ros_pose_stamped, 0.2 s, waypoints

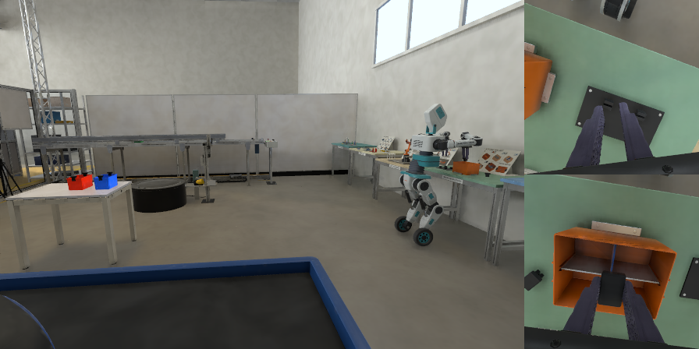R 486 -24 180, 13 0 -99, -3 100 -1, 33. L 439 243 178, 1 0 -100, -50 86 -1, 24. Base. Camera -1951 -2941 596, 5 98 -19, 100 -5 -1
right_pose: {position: {x: 0.4860, y: -0.0244, z: 0.1801}, orientation: {x: -0.018, y: 0.998, z: -0.002, w: 0.067}}
right_gripper: {position: 0.0327}
left_pose: {position: {x: 0.4386, y: 0.2428, z: 0.1779}, orientation: {x: -0.260, y: 0.966, z: -0.002, w: 0.002}}
left_gripper: {position: 0.0237}
base: {forward: 0.0000, left: 0.0000, turn_left: 0.000}

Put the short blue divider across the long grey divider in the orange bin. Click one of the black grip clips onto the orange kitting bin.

right_pose: {position: {x: 0.4897, y: 0.0248, z: 0.1794}, orientation: {x: -0.017, y: 0.997, z: 0.002, w: 0.080}}
right_gripper: {position: 0.0200}
left_pose: {position: {x: 0.4328, y: 0.2843, z: 0.1781}, orientation: {x: -0.297, y: 0.955, z: -0.001, w: 0.000}}
base: {forward: 0.0001, left: 0.0000, turn_left: 0.000}
